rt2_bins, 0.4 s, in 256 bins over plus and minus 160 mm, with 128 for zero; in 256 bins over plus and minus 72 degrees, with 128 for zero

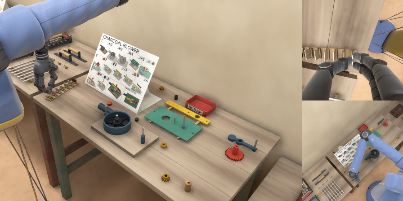R 399 228 64, 0 0 -100, -94 -33 0, 0, tips 0 -11 176, 15 10 178, -15 10 178. Base. Camera -59 -1086 889, 55 62 -56, 76 -65 4

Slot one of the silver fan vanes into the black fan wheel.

0 134 107 170 128 128 130 255 128 128 128 128 128 128 128 128 128 128 128 128
